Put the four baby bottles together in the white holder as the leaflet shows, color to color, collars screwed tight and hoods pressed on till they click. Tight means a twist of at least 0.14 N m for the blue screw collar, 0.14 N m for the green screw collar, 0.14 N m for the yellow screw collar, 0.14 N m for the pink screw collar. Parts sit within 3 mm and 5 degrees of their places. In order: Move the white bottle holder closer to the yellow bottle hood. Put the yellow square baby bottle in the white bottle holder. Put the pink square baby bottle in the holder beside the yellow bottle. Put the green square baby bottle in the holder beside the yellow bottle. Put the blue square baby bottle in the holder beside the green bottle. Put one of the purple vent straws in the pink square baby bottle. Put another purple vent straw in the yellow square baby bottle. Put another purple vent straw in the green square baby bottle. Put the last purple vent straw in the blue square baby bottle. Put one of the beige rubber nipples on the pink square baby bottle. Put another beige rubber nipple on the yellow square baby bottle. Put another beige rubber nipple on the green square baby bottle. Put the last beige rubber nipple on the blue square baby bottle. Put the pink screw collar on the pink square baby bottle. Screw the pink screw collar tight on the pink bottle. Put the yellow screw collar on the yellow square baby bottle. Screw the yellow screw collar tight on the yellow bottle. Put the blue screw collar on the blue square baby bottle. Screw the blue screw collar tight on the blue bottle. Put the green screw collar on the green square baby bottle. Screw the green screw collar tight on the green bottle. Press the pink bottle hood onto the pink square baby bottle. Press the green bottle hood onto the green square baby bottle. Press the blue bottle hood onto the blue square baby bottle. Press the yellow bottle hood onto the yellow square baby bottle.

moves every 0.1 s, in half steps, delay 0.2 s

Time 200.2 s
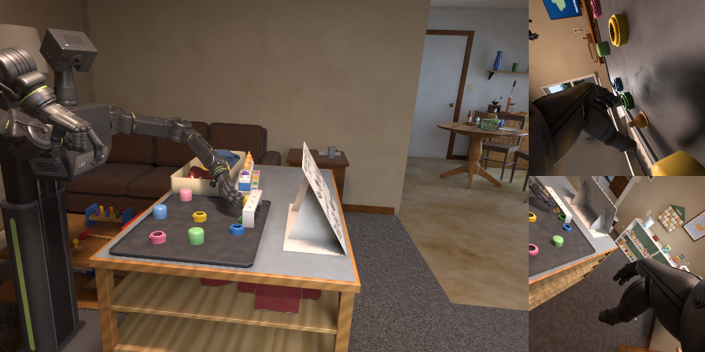C516 R409548436500600499598500518056t513505605i520574605m505574605r491534555l482533550e316513449 L483618575581553474530501595069t513502605i517420605m503420605r490420603l477422590e410571661

Le501510496
hold
L499502502
hold
hold
Li500499500
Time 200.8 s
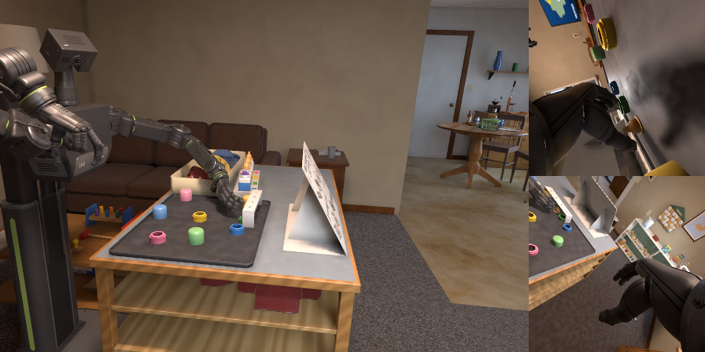C516 R409548436500600499598500518056t513505605i520574605m505574605r491534555l482533550e316513449 L483620574581552473531500595069t513502605i517420605m503420605r490420603l477422590e409574661

Lt500502500i499497500m500511498r500505500l500498499
Lt500505499i497494499m500531486r500526493l501514502
Lt500507499i496493499m501540467r501542475l504538493
Lt500507499m502528463r502536460l505545471
Lm501512477r502519463l503526461
Li499499500r501505479l501507471
Lm500501495l500499487
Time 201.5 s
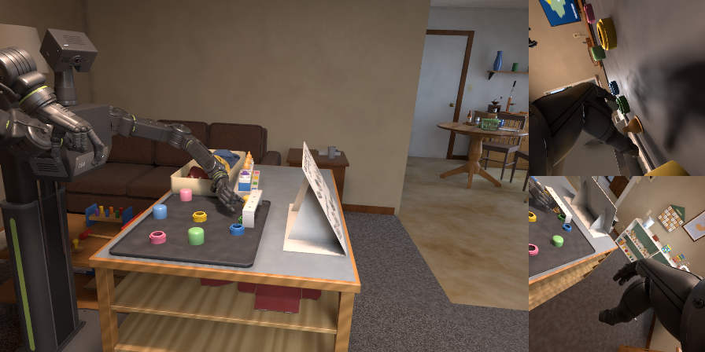C516 R409548436500600499598500518056t513505605i520574605m505574605r491534555l482533550e316513449 L483620574581552473531500595060t512509604i514412604m505461574r491462577l481461582e409574661

Lr500500497l501500498
L504504501t500490501i500505501l500500497
L512510497t500484501i500510501
L522516494t500485501i500512501
L529522492t500488500i500509499
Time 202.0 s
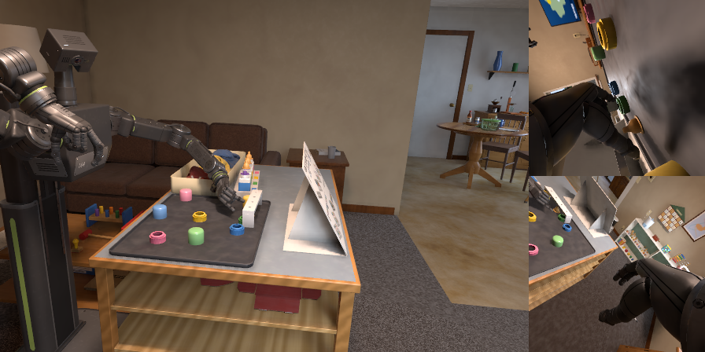C516 R409548436500600499598500518056t513505605i520574605m505574605r491534555l482533550e316513449 L484621574581552473531500595052t513505604i513416605m505464563r492466556l482467551e410575660

L530522490i500509499
L527520491500500497500t500494500i500510500
L523518493t500495500i500505500
L518516493t500501500i500501500
L515510497t500495500i500505500m500500499r500500499l500500499
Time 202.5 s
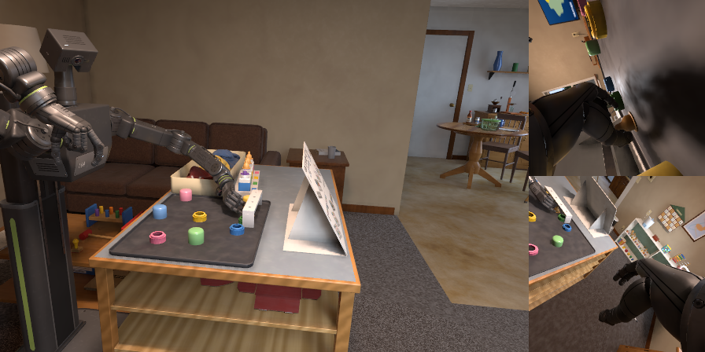C516 R409548436500600499598500518056t513505605i520574605m505574605r491534555l482533550e316513449 L489624572581552473532500595029t513490604i513431605m505464563r492466555l482467550e411581655

L510508497t500499500i500502500m501500500r500499500l501500500
Lt500494500i500507500r500500501
Lt500490500i500511500r500500501
Lt500489500i500511500m499500500
Lt500491500i500506500m499500500
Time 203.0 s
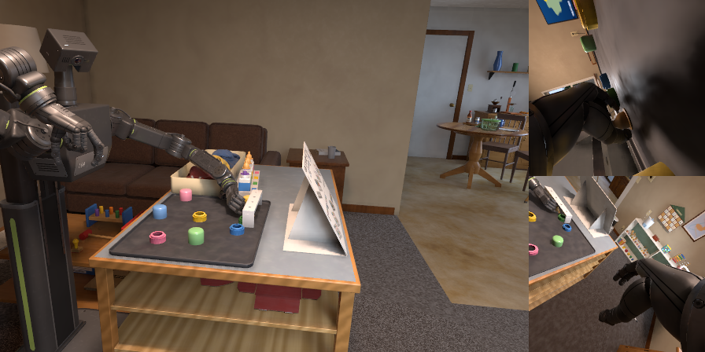C516 R409548436500600499598500518056t513505605i520574605m505574605r491534555l482533550e316513449 L492626571581551473532500595022t513485605i513437605m506464562r492466555l482467550e411584652

Lt500499499i500503499
Lt501496498i501508497m500500498r500500498l500500498
L496500502m500500497
L486500499t501492499i501507499r500500497l500500498
L475500496m500500497l500500498
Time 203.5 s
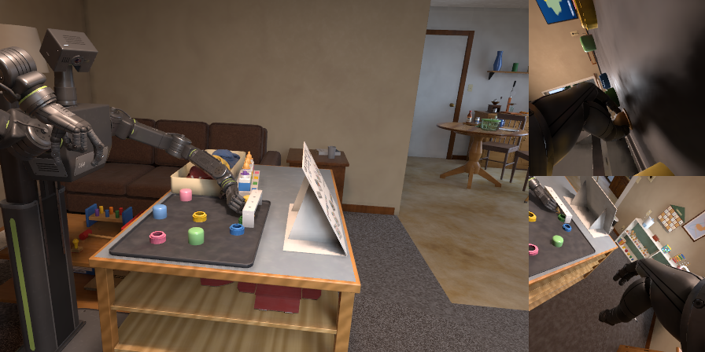C516 R409548436500600499598500518056t513505605i520574605m505574605r491534555l482533550e316513449 L492626571581551473532500595013t513480605i513445605m505464562r492466555l483467550e411584652

L462500494r500500498
L458498493t500492498m500500497r500500498l500499498
L452498491
L449500488
L449500488t500493499m500499499r500499499l500499499
